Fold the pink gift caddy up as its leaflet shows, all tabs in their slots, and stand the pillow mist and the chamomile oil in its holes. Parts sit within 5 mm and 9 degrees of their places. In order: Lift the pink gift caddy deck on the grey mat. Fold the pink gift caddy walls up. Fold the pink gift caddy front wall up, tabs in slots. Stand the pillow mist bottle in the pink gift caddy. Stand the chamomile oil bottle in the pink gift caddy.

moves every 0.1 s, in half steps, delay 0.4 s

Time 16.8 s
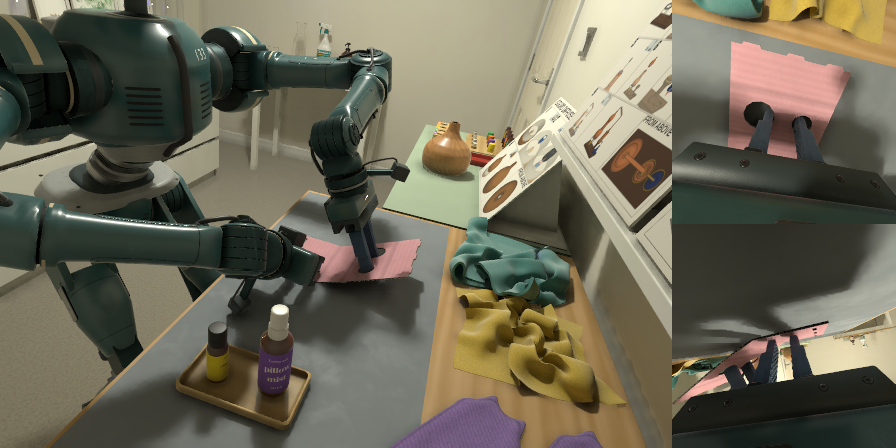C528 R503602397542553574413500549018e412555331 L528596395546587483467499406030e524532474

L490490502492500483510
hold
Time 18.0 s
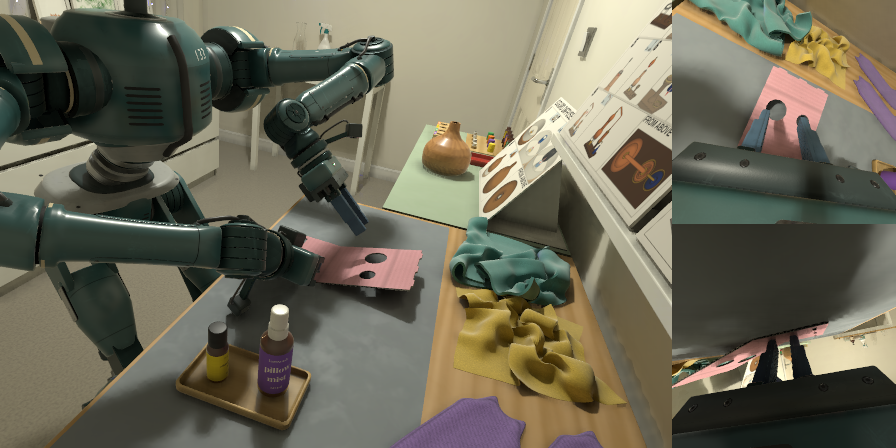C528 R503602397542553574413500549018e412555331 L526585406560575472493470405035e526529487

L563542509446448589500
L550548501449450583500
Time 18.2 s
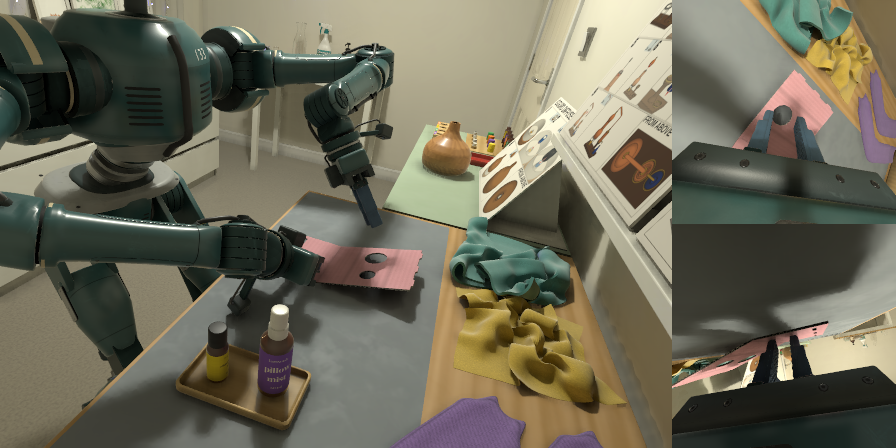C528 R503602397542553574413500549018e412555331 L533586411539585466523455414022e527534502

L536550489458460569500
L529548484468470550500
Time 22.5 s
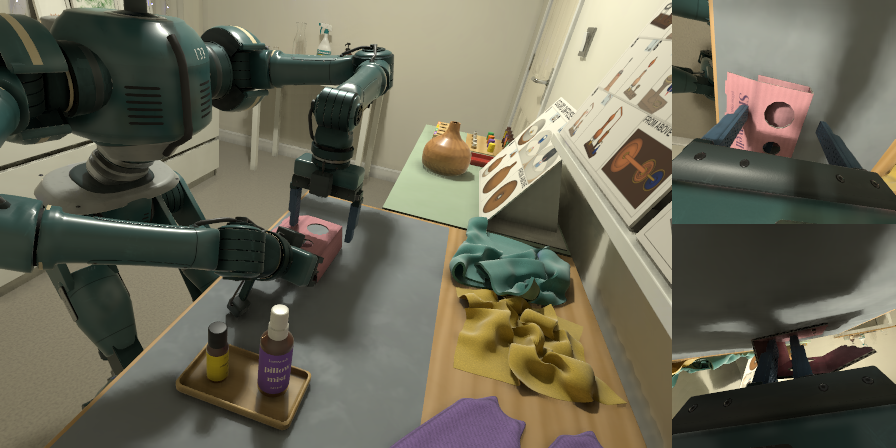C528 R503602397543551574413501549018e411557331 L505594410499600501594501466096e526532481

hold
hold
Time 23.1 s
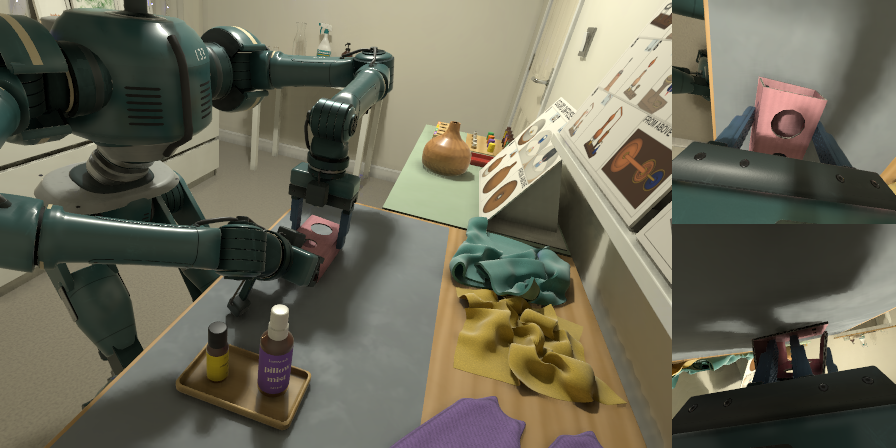C528 R503602397542552574413500549018e412556331 L505597410500600500594500467076e526532481

R496500499 L502506500
R492494489 L502510500
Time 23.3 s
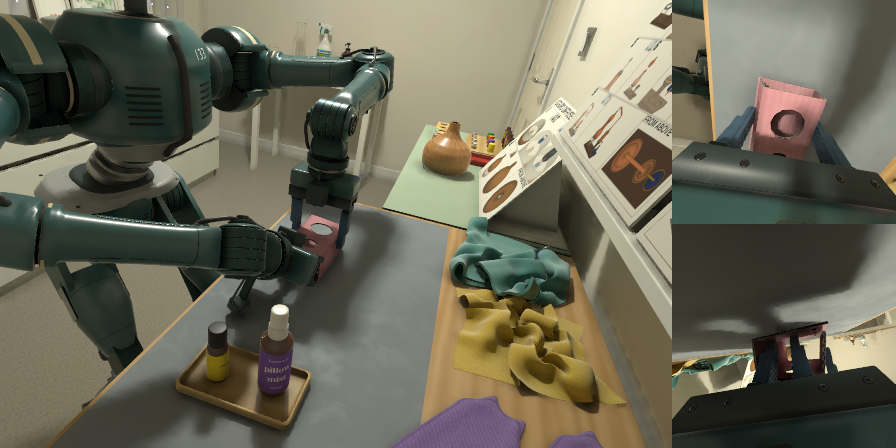C528 R503602397542553574413500549018e412555331 L505597410501600500594499467076e526532481

R485490476 L500512500
R481484465 L500512500
R478484460 L500514500
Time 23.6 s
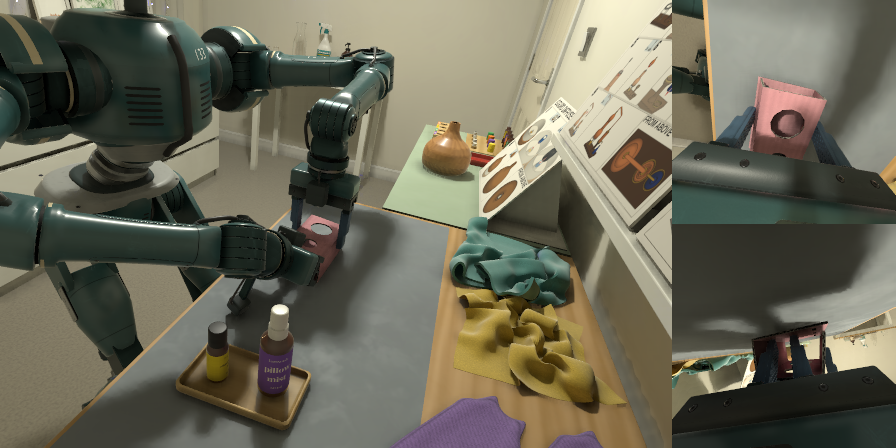C528 R503602397542553574413500549018e412555331 L505598410501600500594499467076e526532481

R479482463 L500514500
R483482467 L500512500500500500495
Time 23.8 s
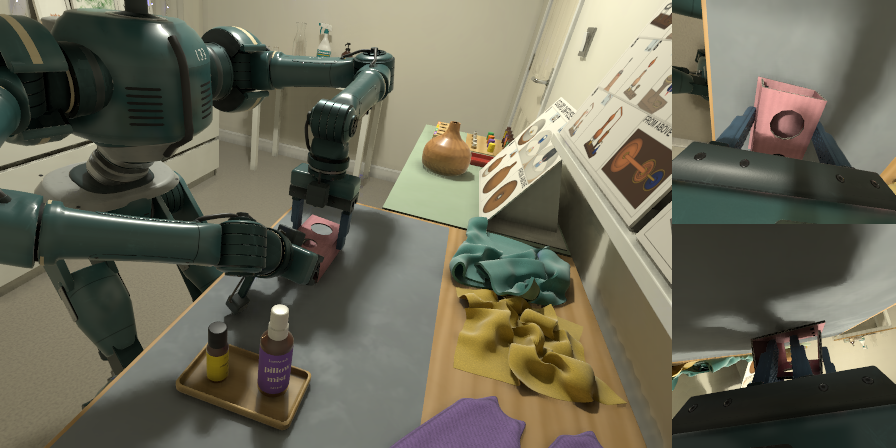C528 R502602397541554573413499549018e411554330 L505598410501600500594500467076e526533481

R489488480 L500510500
L500512500500500500494
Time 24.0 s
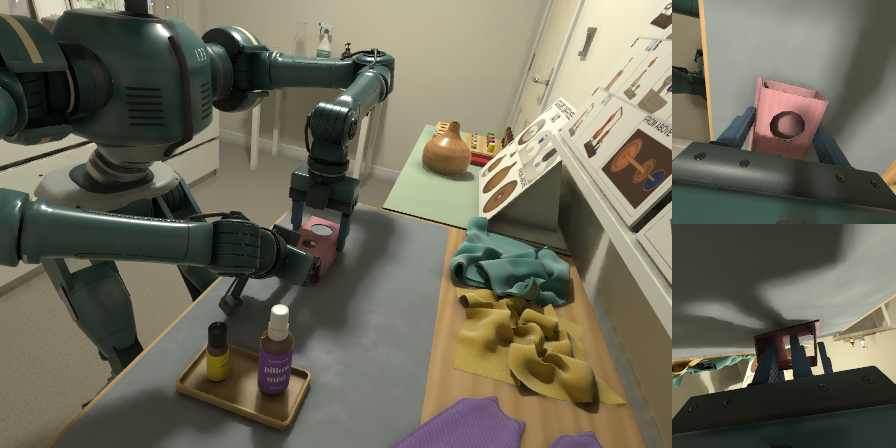C528 R500599392541555573413499549018e406553329 L505599410501600500594499467076e526533481

R500500500 L498514500
L498510500500500500493
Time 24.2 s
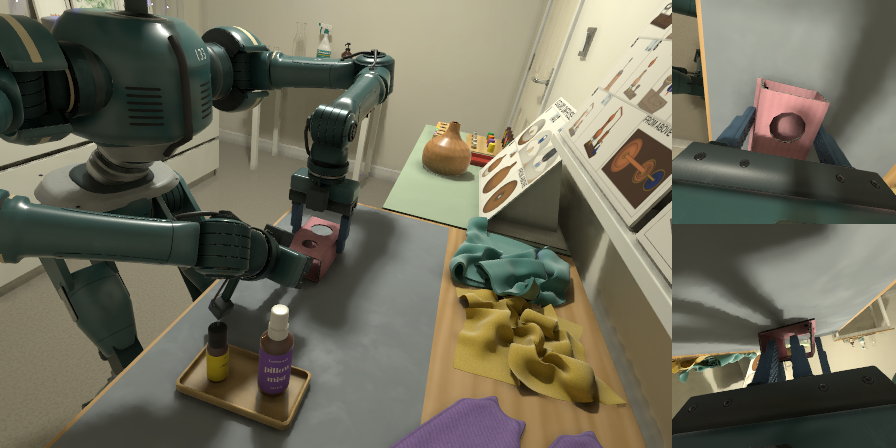C528 R497597388541555573413499549018e403552328 L505600410501600500594499467076e526534481

L498508500
L500510500
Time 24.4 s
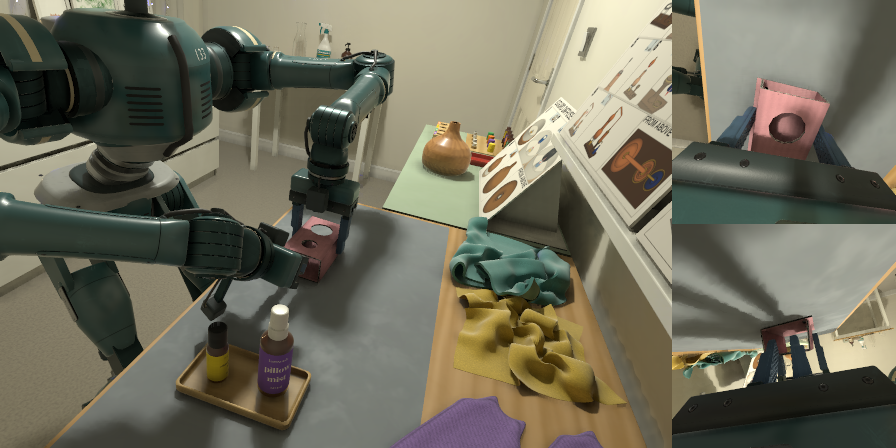C528 R496596386541555573413499549018e403552328 L505600410501600500594499467072e526534481

L500514500
L498518500
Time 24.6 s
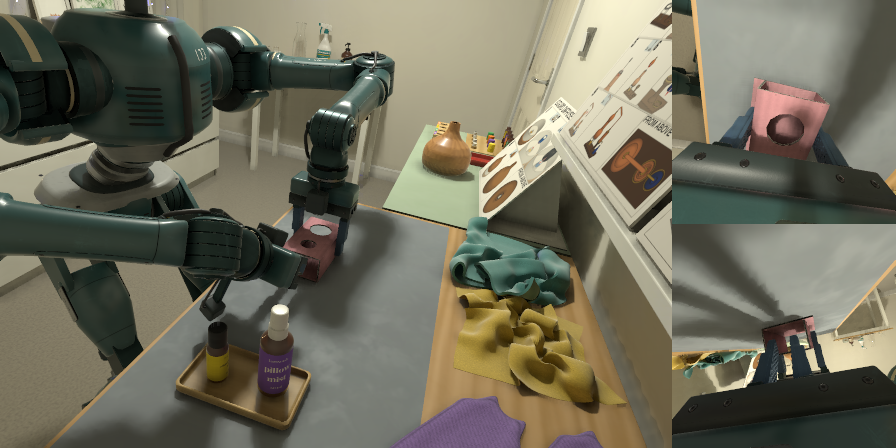C528 R496596386541555573413499549018e403552328 L505602410501600500594499467071e526534481

hold
L500518500502500502504
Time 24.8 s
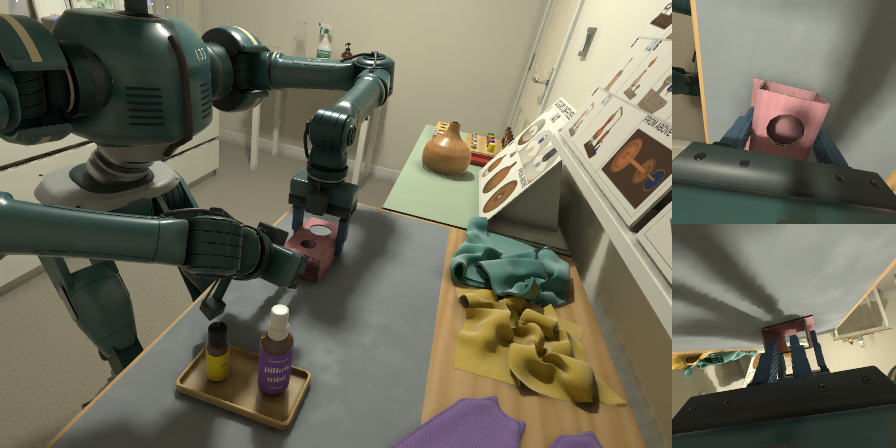C528 R496596387541555573413499549018e403552328 L505602410501600500594499467071e526534481

hold
hold
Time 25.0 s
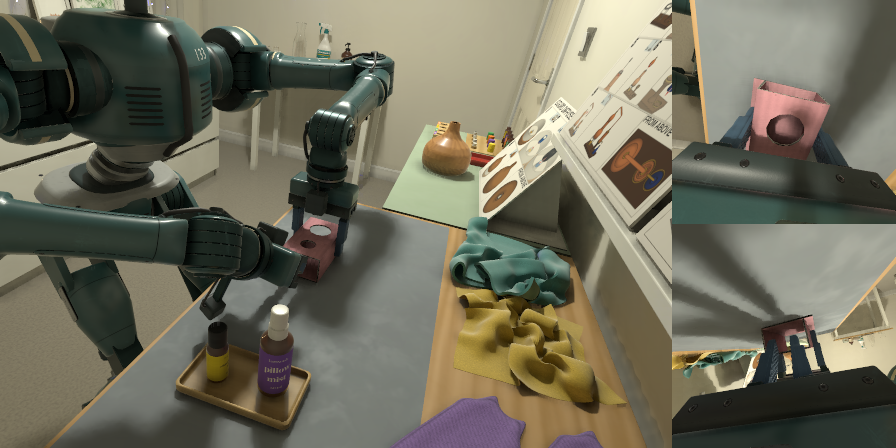C528 R496596387541555573413499549018e403552328 L505602410502600500594498467071e526534481

hold
hold
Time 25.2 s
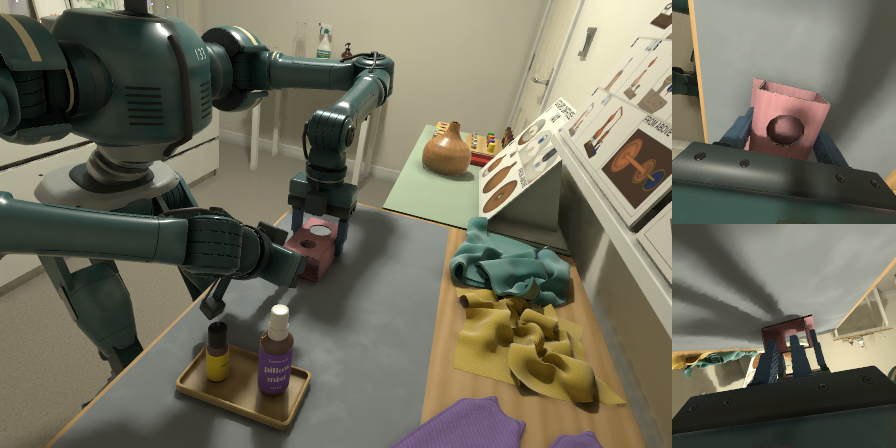C528 R496596387541555573413499549018e403552328 L505602410502600499594498467071e526534481

L500512500
hold
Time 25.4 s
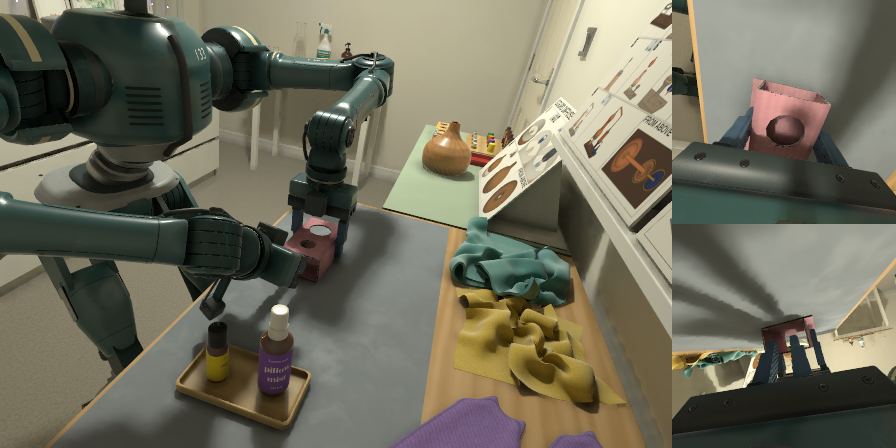C528 R496596387541555573413499549018e403552328 L505602410502600500594498467071e526535481

R502502498
hold
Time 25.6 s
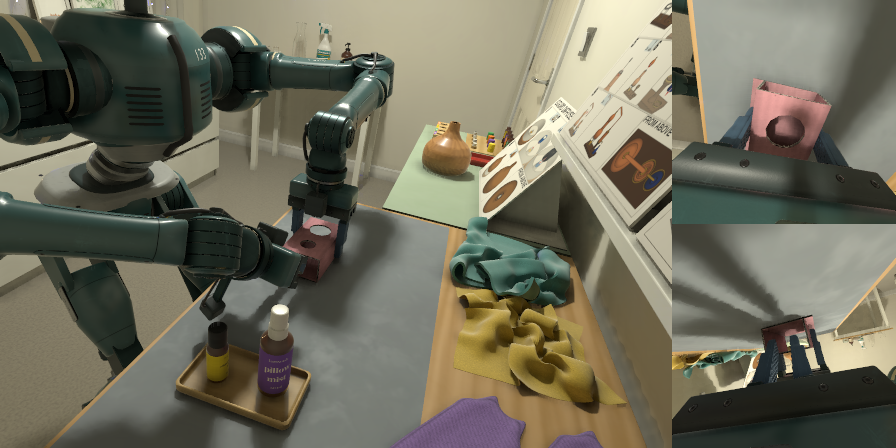C528 R496596387541555573413499549018e403552328 L505602410501600500594499467071e526535481

R502502498
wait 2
L500500500500500500500
hold
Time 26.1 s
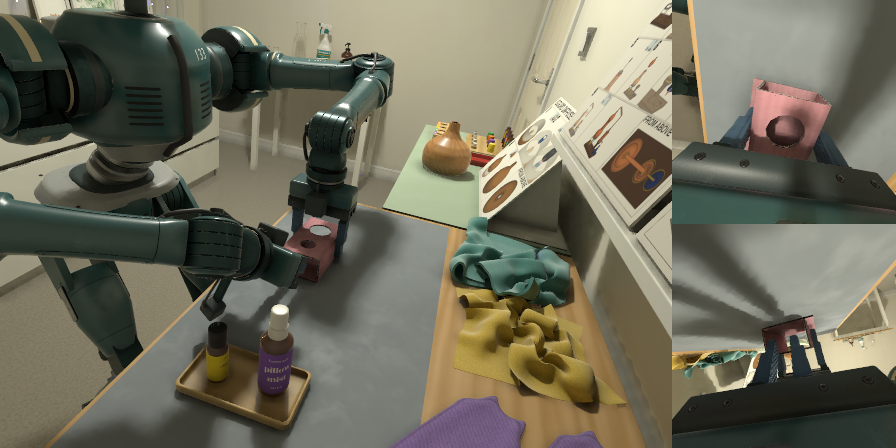C528 R497596386541555573413499549018e403552328 L505602410501600500594499467071e526535481

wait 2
R499494494496496499528 L500502498500500500516
R498486486490490499500 L500498498
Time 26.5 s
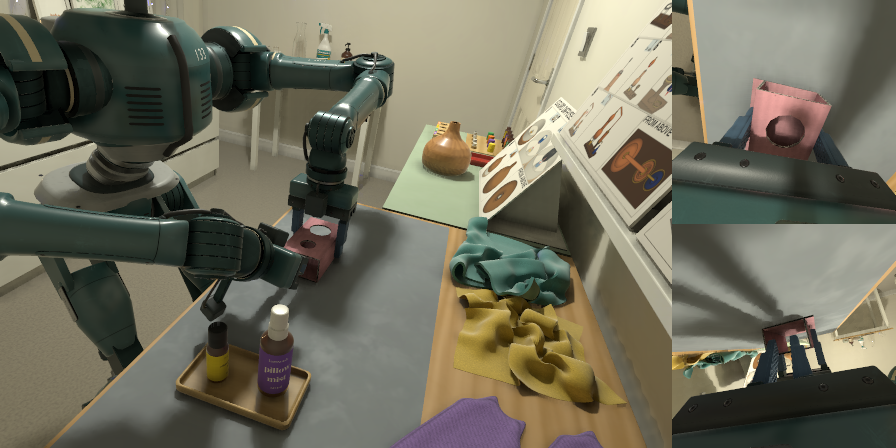C528 R497597386541555573413499549018e403552328 L505602410502600500594499467071e526535481

R498474471478478499500 L500488500500500502500
R498464459470470500500 L500470502
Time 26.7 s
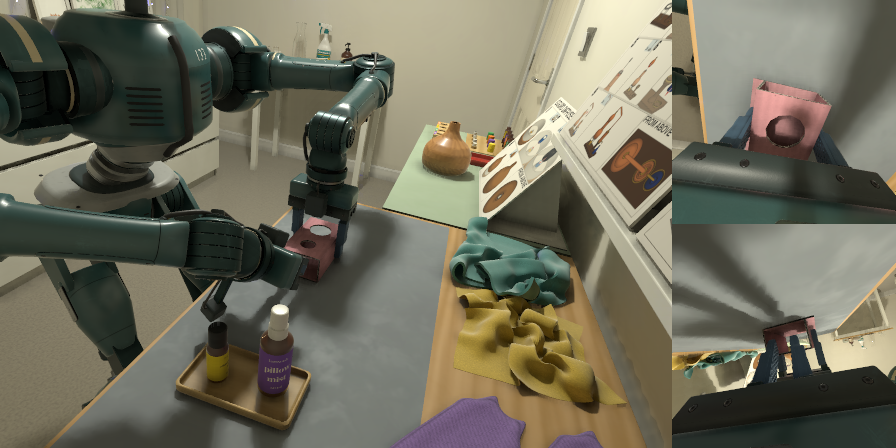C528 R497596386541555573413499549018e403552328 L505602410501600500594499467071e526535481

R497456451464464499500 L501446504
R496454447462462498500 L504428511
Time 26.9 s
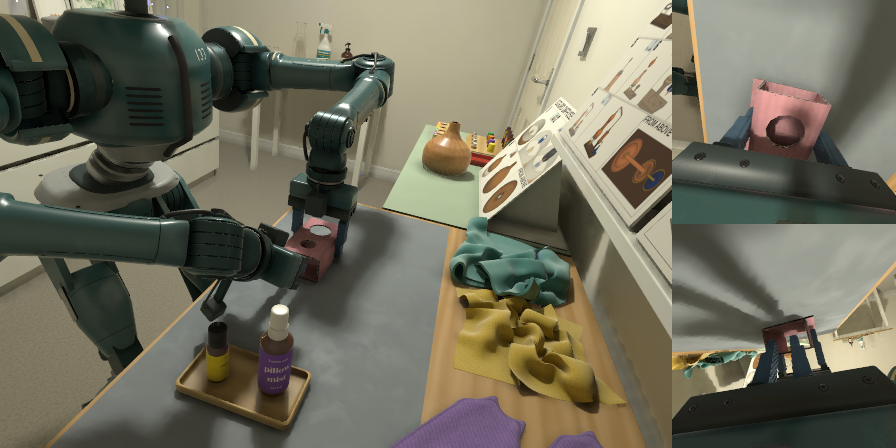C528 R496596386540555573412500548021e403552328 L505603410501600500594499467074e526535481

R496452445460462498500 L517440537
R498452445460462498500 L527464567
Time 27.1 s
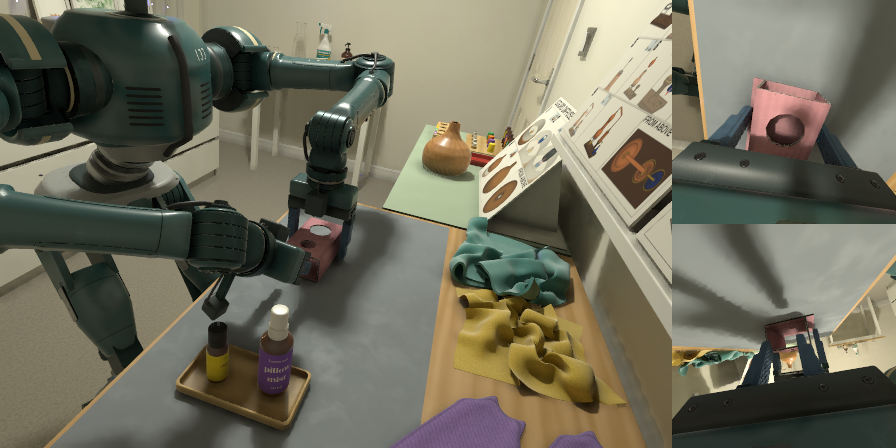C528 R496594383535560572409503542039e404549328 L505602410501600500594499467087e526534481

R498450445460460498500 L534484588
R498452443462460498500 L536492596
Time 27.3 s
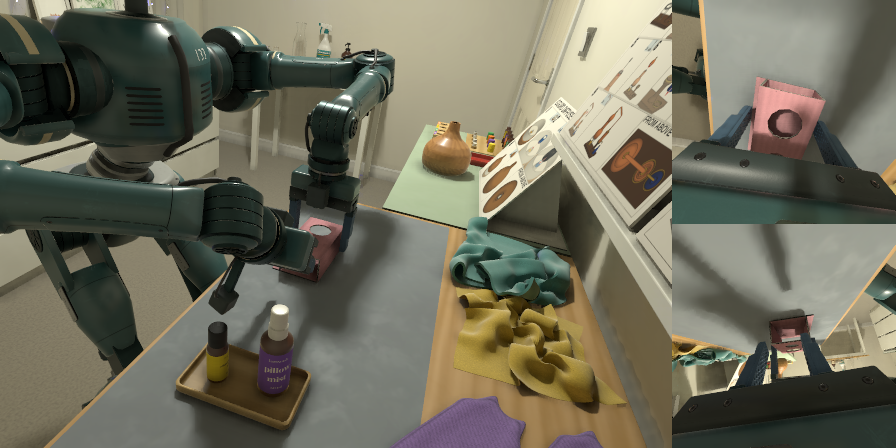C528 R496588377525571566404510526046e409542329 L505594410501600499594499467087e526530483

R499456437462462498500 L536496598
R500464431460462498500e523454520 L536494598502500500500e487502603
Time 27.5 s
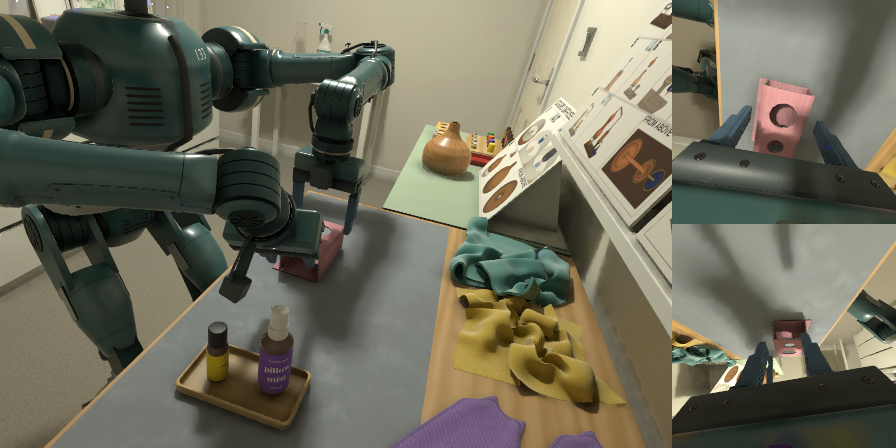C528 R495583371517580558401513511046e413537330 L507589415501600500594499467087e526529490

R500476421460462498500e519458519 L536494598
R499486411460462498500 L536494598
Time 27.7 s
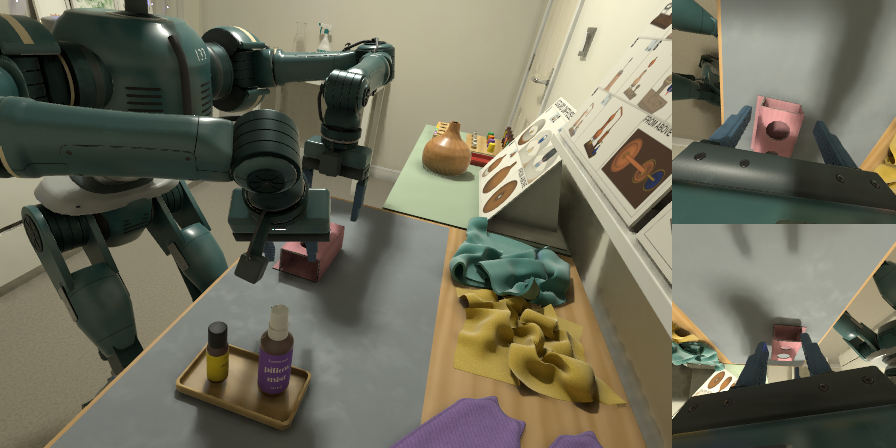C528 R495579366512585551401514499046e414534331 L510587422501600499594499467087e527529495

R502498407462462498500 L538494599
R501502411466466499500 L537492594
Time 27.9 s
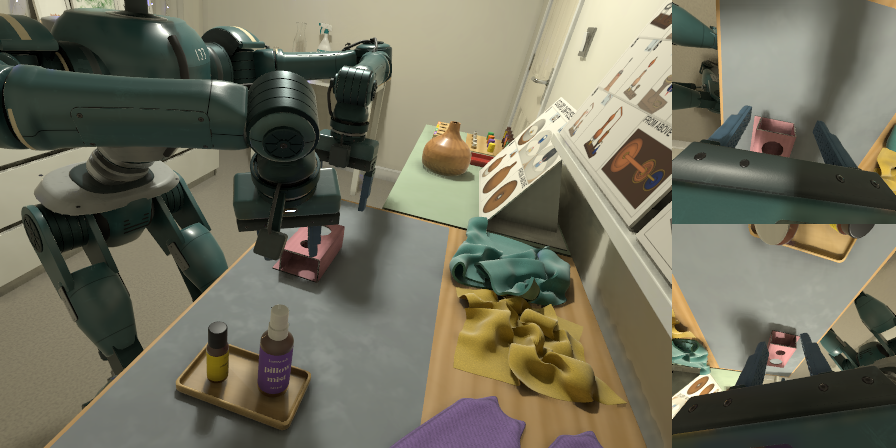C528 R495573358505593537403513479046e418527334 L515587435501600499594499467087e526530512

R502504434474474498500 L529494577
R502502458482484499500 L520498556
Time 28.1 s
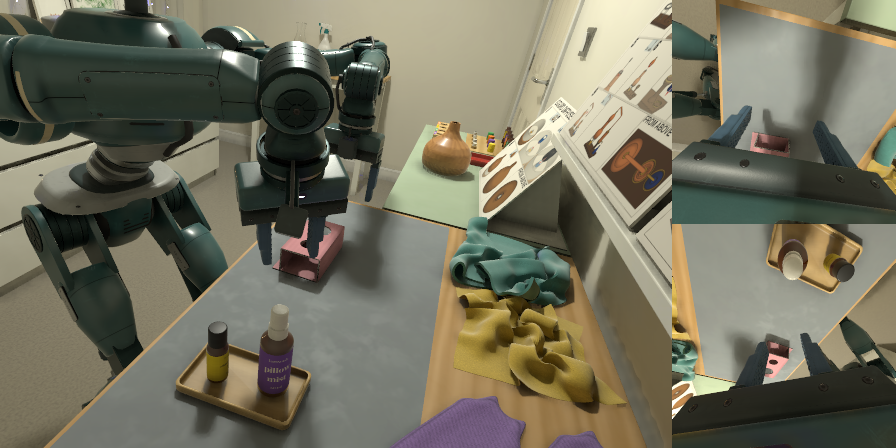C528 R495571349501597523407510464046e420524336 L518586445501600500594499467087e523531523

R501502480 L512500528
R501502494498498500500 L505500509
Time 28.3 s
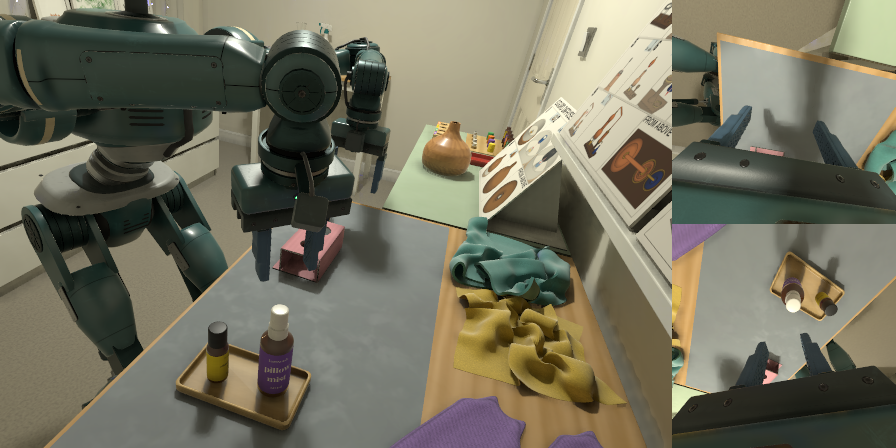C528 R495570342500599513411506454046e420523336 L521586453501600500594499467087e521532528

hold
hold
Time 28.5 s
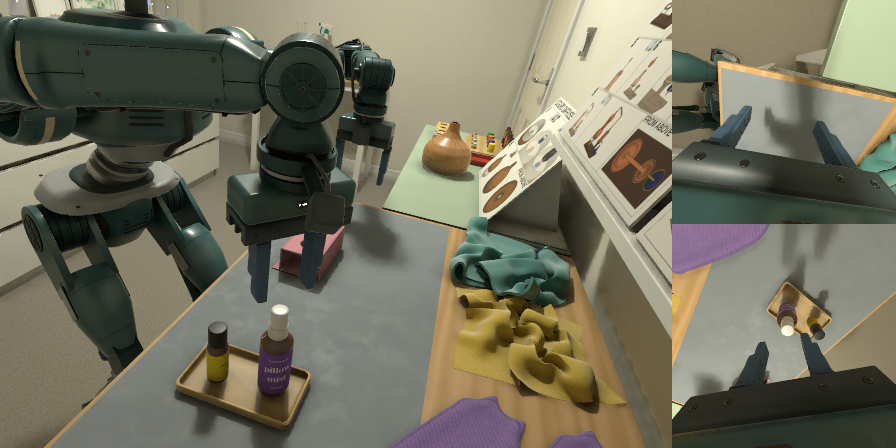C528 R495571334500600502417501444046e421523337 L525585463501600500594499467087e516535538

R500500500 L500500500
hold
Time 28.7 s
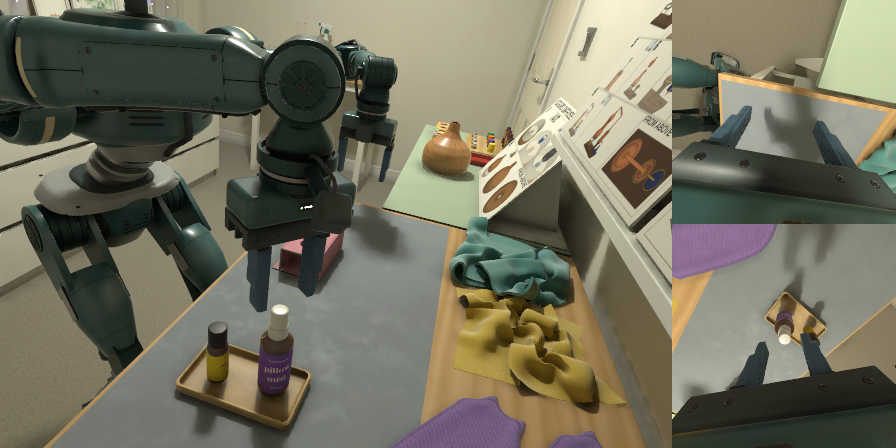C528 R495571332499600500418499442046e421522337 L526585465500600500594499467087e515535539

L500500502
R500500502 L500498502
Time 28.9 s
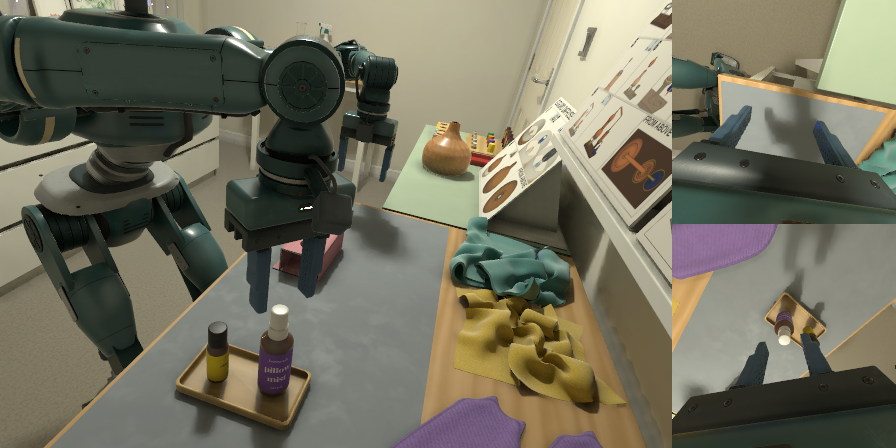C528 R495571332500600500418500442046e421523337 L526585465501600500594499467087e515535539

hold
hold
hold
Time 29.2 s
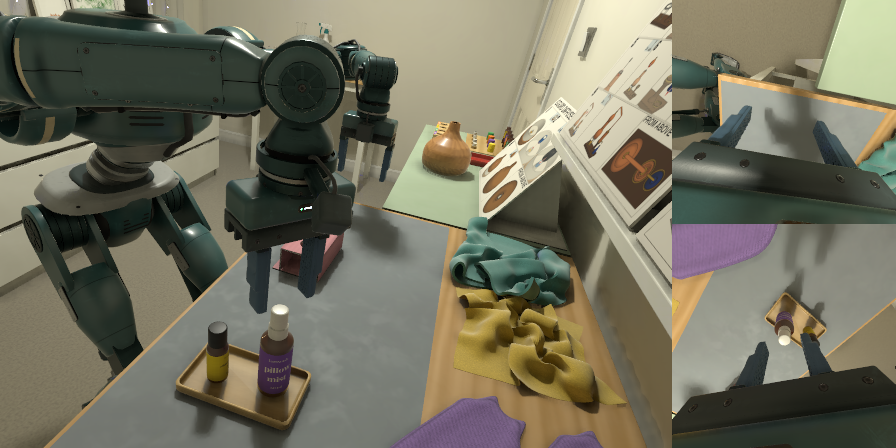C528 R495571332500600500418500442046e421523337 L526585465501600500594500467087e515535539

R498522500
R498542502
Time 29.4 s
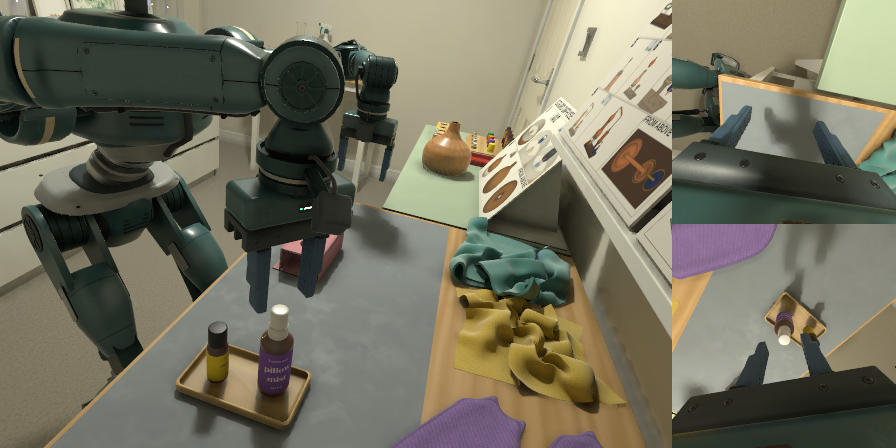C528 R495571332500600500418500442046e421523337 L526584466501600500594499467087e515535539

R498554502
R500550502
R500532500
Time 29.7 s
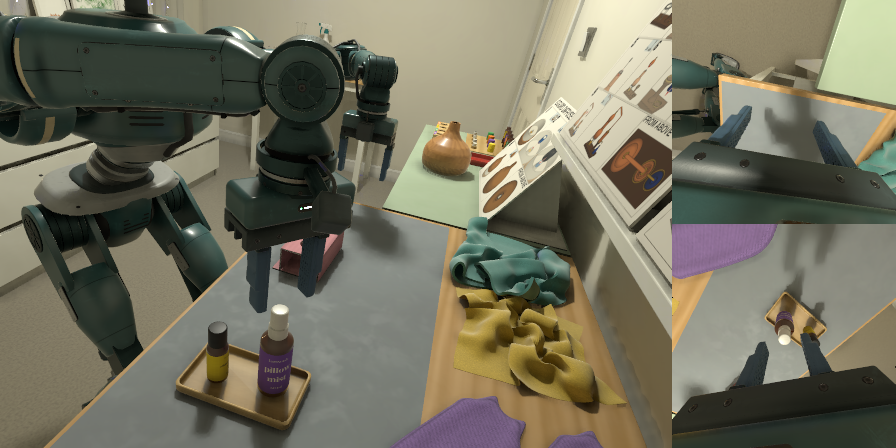C528 R495571332500600500418500442046e421523337 L526584466501600500594499467087e515535539

R500512500
hold
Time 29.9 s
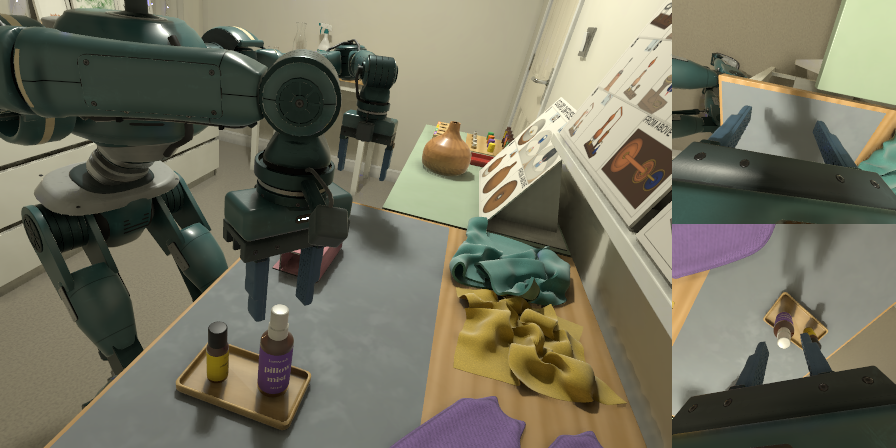C528 R495575332500600500418500442046e420524336 L526584466501600500594499467087e515535539

R498500500500500500465
hold
